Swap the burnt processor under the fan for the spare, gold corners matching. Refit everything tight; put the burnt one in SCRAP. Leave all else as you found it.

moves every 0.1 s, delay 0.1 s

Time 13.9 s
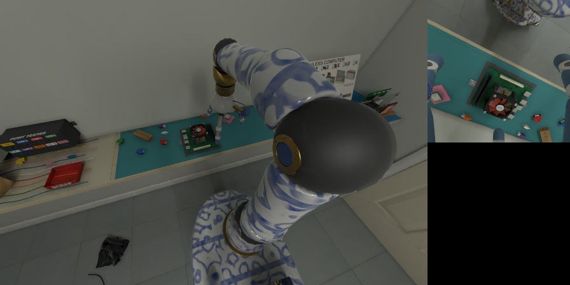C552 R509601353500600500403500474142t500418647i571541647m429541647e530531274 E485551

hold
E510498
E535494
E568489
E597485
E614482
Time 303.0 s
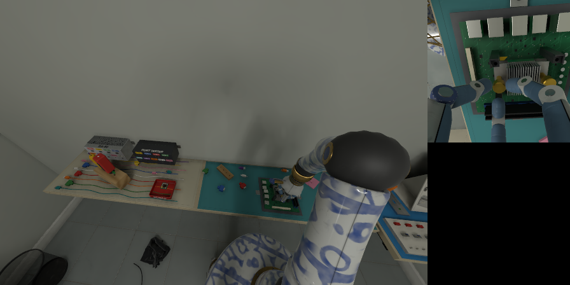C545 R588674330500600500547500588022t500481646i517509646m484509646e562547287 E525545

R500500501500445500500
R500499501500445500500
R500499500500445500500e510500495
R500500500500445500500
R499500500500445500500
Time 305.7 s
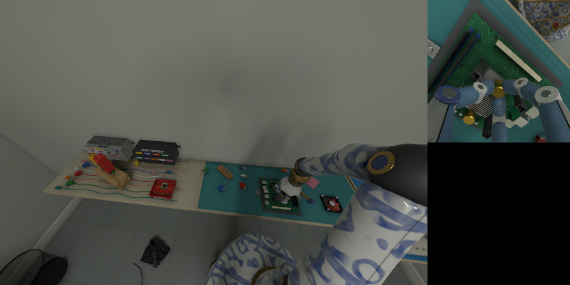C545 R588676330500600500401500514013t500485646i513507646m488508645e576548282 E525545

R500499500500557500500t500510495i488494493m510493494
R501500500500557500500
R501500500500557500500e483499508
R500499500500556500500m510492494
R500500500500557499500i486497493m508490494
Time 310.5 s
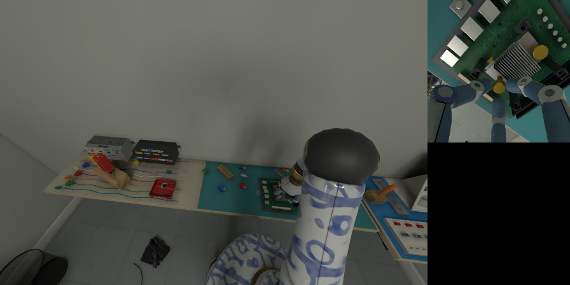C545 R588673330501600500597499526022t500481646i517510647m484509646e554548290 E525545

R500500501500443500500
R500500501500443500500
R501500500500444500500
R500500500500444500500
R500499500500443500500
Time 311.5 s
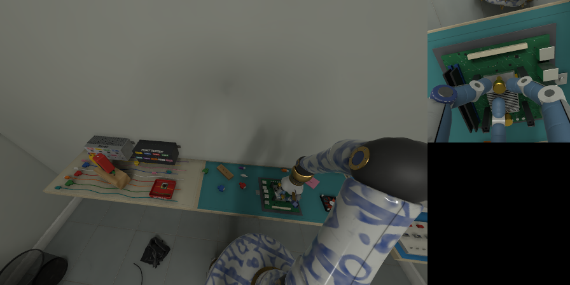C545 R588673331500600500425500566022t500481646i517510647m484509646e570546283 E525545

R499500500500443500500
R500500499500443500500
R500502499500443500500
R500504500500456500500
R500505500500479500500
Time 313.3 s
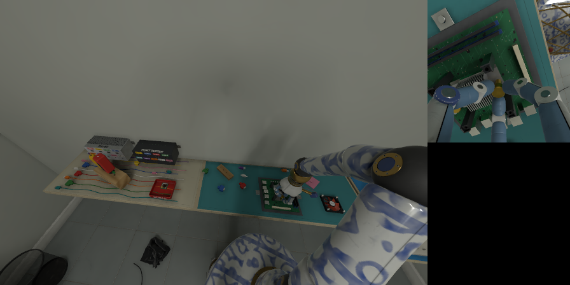C545 R588676330500600500410500456013t500485646i512507646m488507646e578548281 E525545

R501499500500556500500
R501499500500556500500
R501499500500557500500
R501499500500557500500
R501499500500557500500
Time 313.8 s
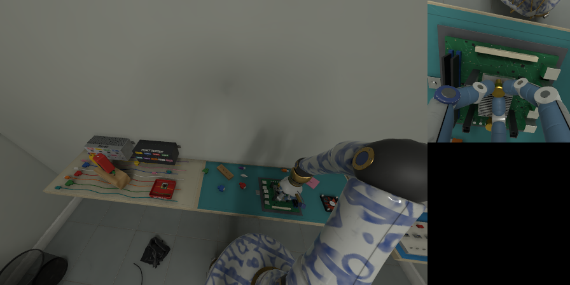C545 R588676330500600500416500554013t500485646i512507646m488507646e571548284 E525545

R501500500500557500500
R501501500499557499500i486497493m510491493
R500500499499557499500
R500500499500557500500e482501508
R501500499500557500500
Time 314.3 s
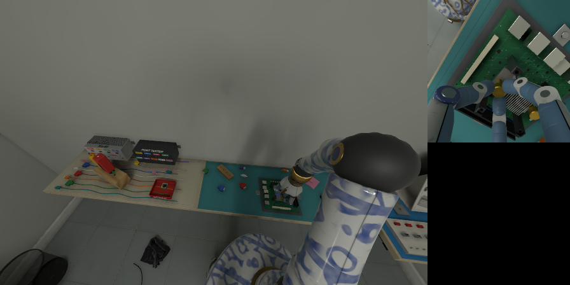C545 R588676330500600500519500598013t500486645i513507646m488507646e562548288 E525545

R501500499500557500500
R500500499500557500500
R500500498499557500500
R499501498499557500500m506489495
R499500498500557500500
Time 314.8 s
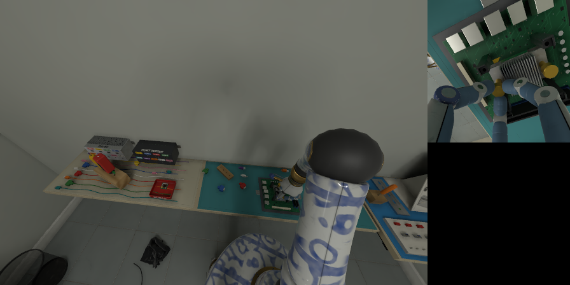C545 R588675330500600500592500540012t500485645i513507646m489508645e555549292 E525545

R499500498500557500500
R499500498499556500500
R499500498499556500500
R498500498500557500500
R498500499500557500500e479509509
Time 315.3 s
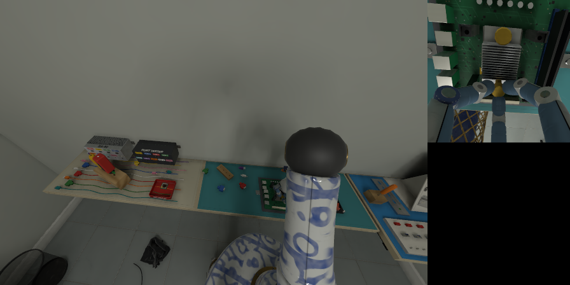C545 R588675330500600500572500430012t500485646i512507646m488507645e545552296 E525545

R498501499499557500500
R498501499499557500500
R498501499499557500500m509490494
R498501500500544501500
R498501500500521500500
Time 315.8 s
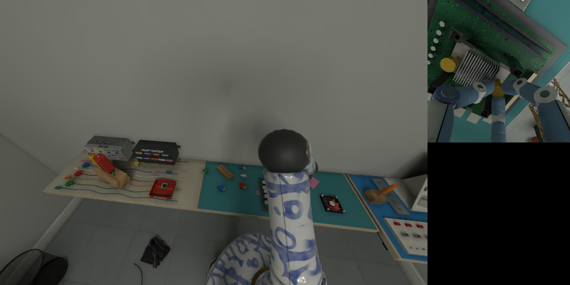C545 R588675330500600500482500402012t500485646i512507646m488507646e536557301 E525545

hold
R498501500
hold
Rt500504498i494497497m504495497
Rt500501500i499500500m500501500
R498500500t500499500i501501500m499501500
Rt500498500i501501500m498501500
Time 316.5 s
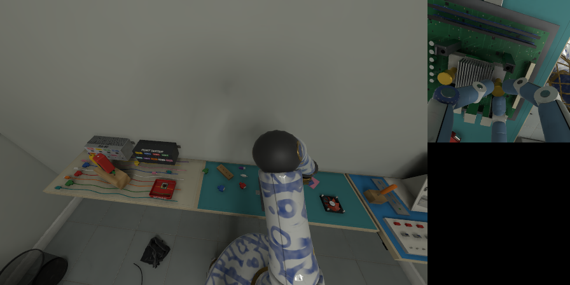C545 R588675330500600500464500407014t500484646i513507646m488508646e534558301 E525545

hold
hold
R499500499500487500500i499500499m497501501
R500498499500464500500t500501500
R500496499500448500500m496501501
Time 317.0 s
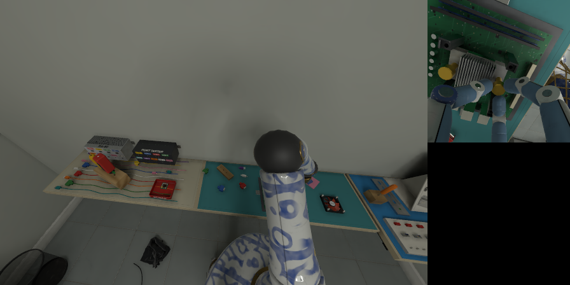C545 R588675330500600500489500401017t500482646i514508646m487508646e536556300 E525545

R500496499500443500500i499500499m499500500
R501497500500443500500
R501498500500443500500t500499500i502501500m499501500
R501499500500444500500t500498500i502501501
R501499500500444501500i503501502
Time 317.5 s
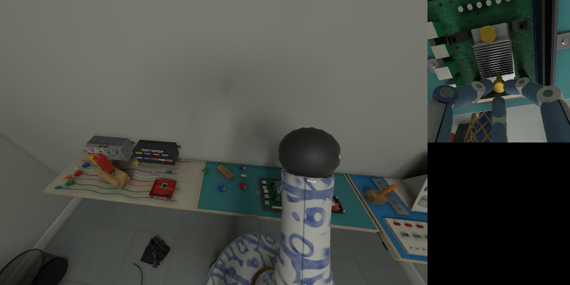C545 R588674330501600500582499443018t500483646i515508645m485509646e546550294 E525545

R501500500500443501500t500499501i502501501m499501501
R501500500501443500500e514495493
R500499500500443500500
R500499500500443500500
R501500500500444500500
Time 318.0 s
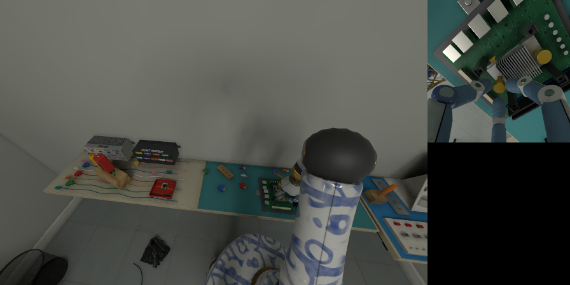C545 R588673330500600500589500546022t500481647i517509646m484510647e555548290 E525545

R501500500500444500500t500499500
R500500501500443500500
R500500501500443501500
R500499500500443501500
R500499500500444500500
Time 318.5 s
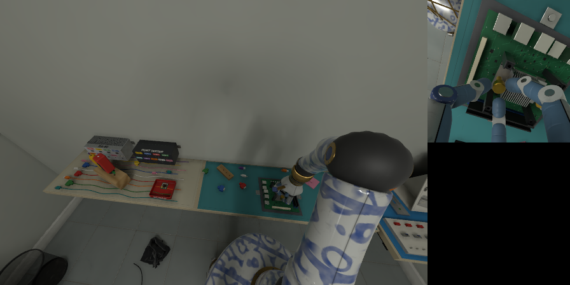C545 R588674330500600500502500600022t500481647i517509646m484510647e563547286 E525545

R500500500500444500500
R500500501500443500500
R500500500500443500500
R499500500500444500500
R499500500500443500500
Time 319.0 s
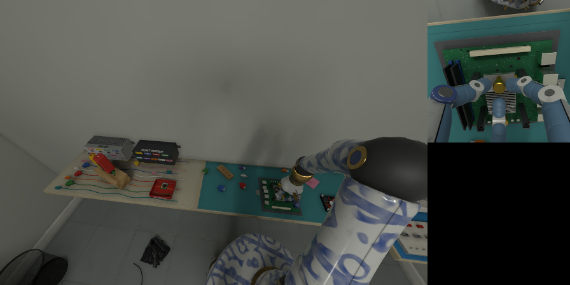C545 R588674331500600500413500549022t500481647i517509646m484510647e571547283 E525545

R500500500500443500500
R500500499500444500500e511502496
R500502499500444500500
R499504500500456500500
R500505500500479500500
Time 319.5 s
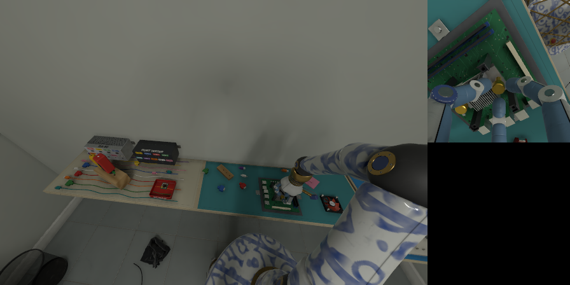C545 R588675330500600500412500453022t500481647i517509646m484510647e577548281 E525545

R500504500
R500502500500500500500
R500500500
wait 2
Rt500506500i496498500m504497500
hold
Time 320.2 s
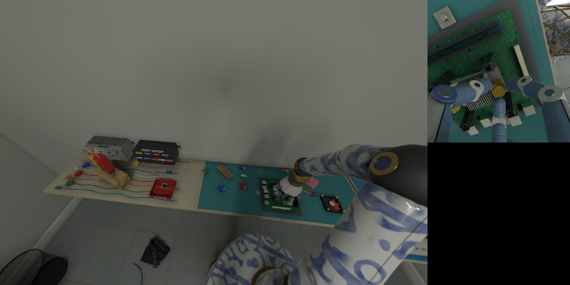C545 R588676331500600500414500449022t500481647i517509646m484510647e578548281 E525545

Ri496498500
Rt500503498i496498498m505497498
Rt500507496i491495495m509495495
Rm509495494
R500499500500513500500
R500499500500536500500t500509496i489494494m511494494
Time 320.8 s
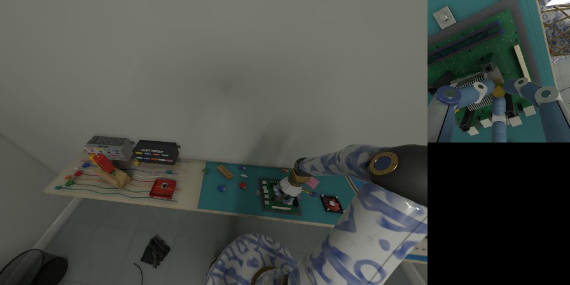C545 R588676330500600500410500456013t500485646i513507646m488507646e577548281 E525545

R500499500500551500500t500510495i488493493m511493493
R500499500500556500500
R500499500500557500500
R500499500500557500500
R501499500500557500500
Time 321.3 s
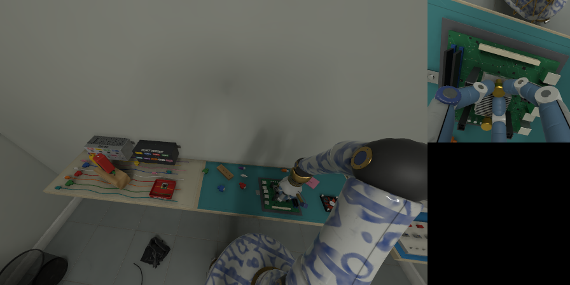C545 R588676331500600500411500545013t500485646i513507646m488507646e572548284 E525545

R500498500500557500500
R500499500500557500500
R500500500500557500500i486500494m510491493
R500500499500557500500e481501508
R500500499499557500500
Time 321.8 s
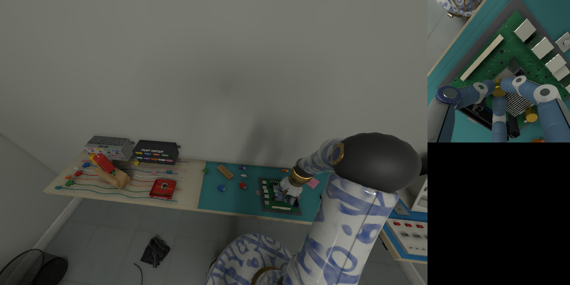C545 R588676330500600500498500600012t500486646i514504645m488508646e565547287 E525545

R500500500499556500500
R501500500500556499500
R500500499500557499500i486500494m511491493
R500500499500557500500
R500501499500557500500
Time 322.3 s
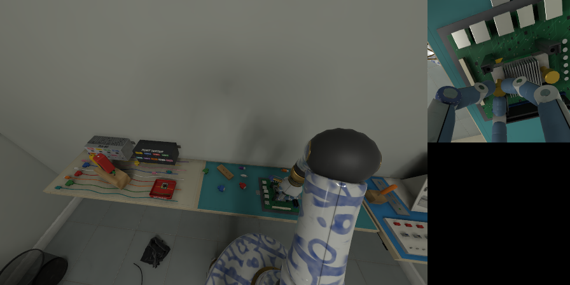C545 R588675330500600500592500540012t500487646i513505645m488508646e554549292 E525545

R500500498500557500500
R500500498500557500500
R500500498499557500500
R500500498499557500500t500508496i485500493m511490493
R499501498500556500500
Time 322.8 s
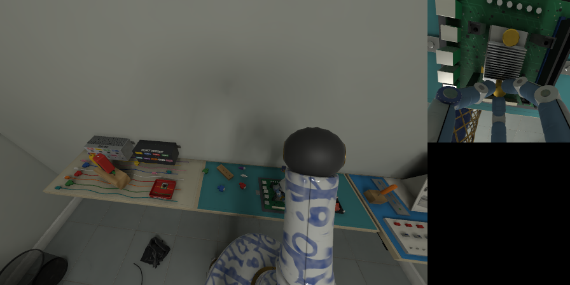C545 R588675330500600500578500438012t500487646i513505645m487507646e545552296 E525545

R499501498500556500500
R498500498499557501500e479512510
R498500498499557501500
R498501498499557500500
R498501498499544500500t500504498i492502497m507495496
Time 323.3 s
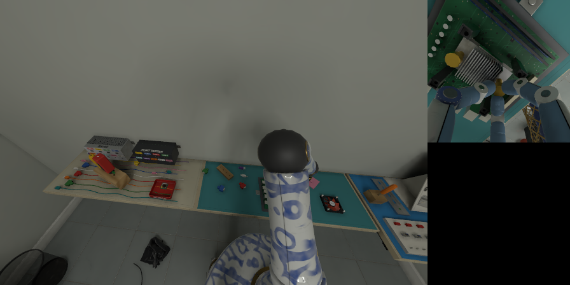C545 R588675331500600501482501402011t500487646i511507645m487504645e534558301 E525545

R498501499499521500500t500502499i495501499m505499498
hold
Rt500503499i498498500m502502500
Ri498497499
Rt500502499i499499499m501501500
Rt500500499i500501500m500499500
Rt500499500i501501500m499500500
Rt500498500i501501500m498501500
Rt500498500i502501500
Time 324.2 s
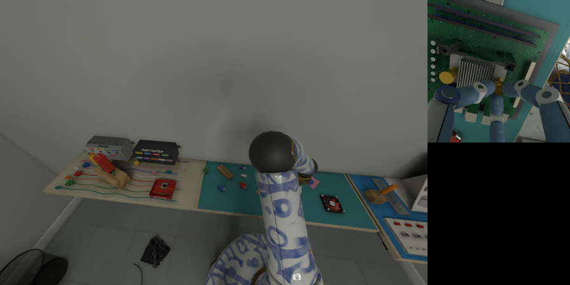C545 R588675331501600500464500407011t500485646i511508644m488503644e532559302 E525545

hold
R499500499500486501500i501501501m499501500
R500498498500464501500i501501501
R501497498500448500500i501501501
R500496499500443500500i500501500
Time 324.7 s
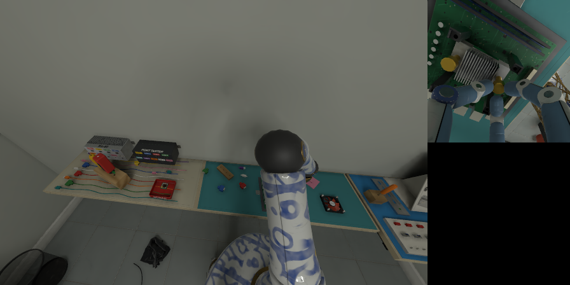C545 R588674330500600500499500400015t500484645i512510645m487504644e535557300 E525545

R500496500500443500500t500499501i500500501m499502501
R501498500501443500500t500498501i502500501m498503502
R501499500501443500500i503499501m497504502
R501500500500443500500i503499501e515494493
R501500500500444500500t500499500m498502501
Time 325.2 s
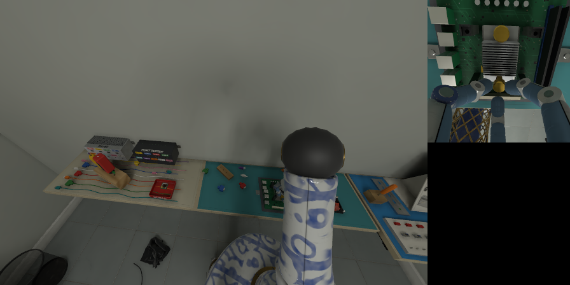C545 R588673330501600500592500462019t500482646i515509646m485508646e546550294 E525545

R500500500500444501500i502500501m499502501
R501499500500443501500
R501499501500443500500
R500500500500443500500
R500500500500444500500
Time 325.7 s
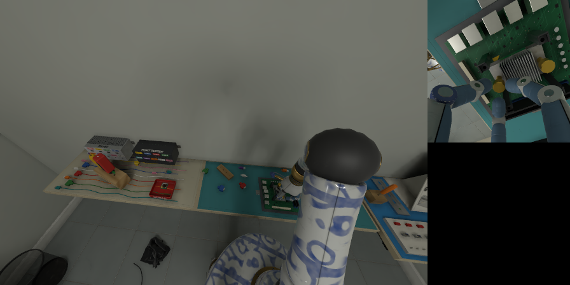C545 R588673330500600500577500564021t500481646i516509647m484510647e555548290 E525545

R501499500500444500500
R500500501500443500500
R500500501500443500500
R500500500500443500500
R500500500500443501500
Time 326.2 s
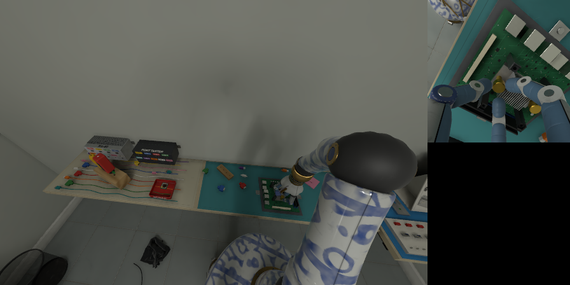C545 R588673330501600500491500600021t500481646i516509647m484510647e562547286 E525545

R500499500500444500500
R500499500500444500500e510500496
R499500500499443500500
R499500500500443500500
R500500500500444500500
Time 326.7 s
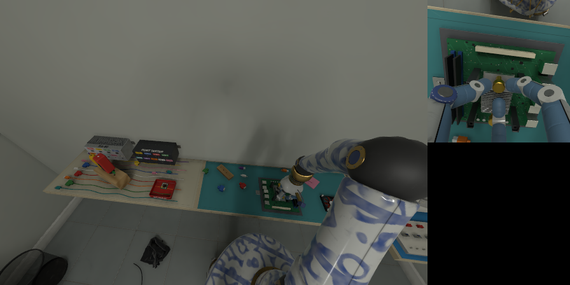C545 R588673330500600500404500529021t500481646i516509647m484510647e570546283 E525545

R500501499500443500500
R499502500500443500500
R499503500500456500500
R500505500500479500500
R500504500
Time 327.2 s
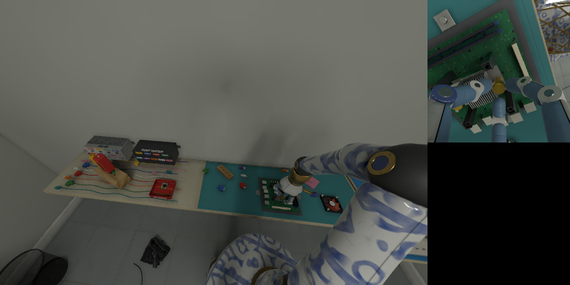C545 R588674331500600500413500450021t500481646i516509647m484510647e576547281 E525545

R500502500
hold
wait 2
Rt500504500i496498500m504497500
hold
Rt500504500
